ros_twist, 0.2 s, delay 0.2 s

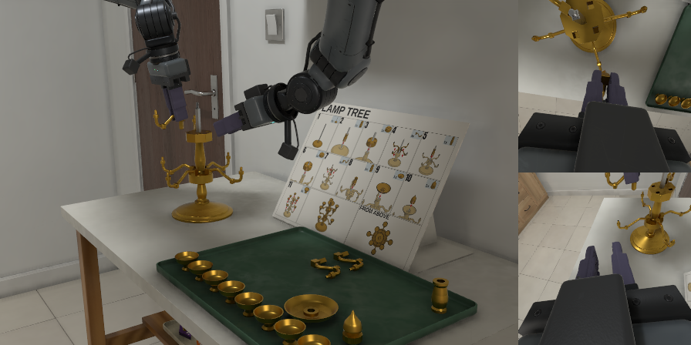R 283 -50 257, -9 92 -38, 99 10 0, 22. L 337 157 256, 20 -5 -98, -23 -97 1, 11. Base. Camera -497 -855 450, 71 66 -25, 67 -74 -2

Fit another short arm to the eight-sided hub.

right_twist: {linear: {x: 0.000, y: 0.000, z: 0.000}, angular: {x: 0.00, y: 0.00, z: 0.00}}
right_gripper: {position: 0.022}
left_twist: {linear: {x: 0.061, y: 0.087, z: 0.010}, angular: {x: 0.01, y: 0.00, z: -0.64}}
left_gripper: {position: 0.000}
cmd_vel: {linear: {x: 0.000, y: 0.000}, angular: {z: 0.00}}
